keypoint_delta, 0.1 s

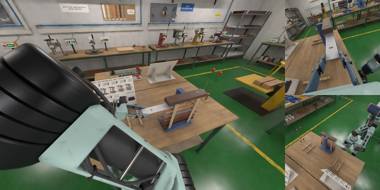R 2 447 386, 83 47 30, 34 -1 -94, 49. Base. Head -20 39. Camera 717, 0 63 78, 100 0 0

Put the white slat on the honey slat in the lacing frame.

R537500513503500493497500507 B500500500
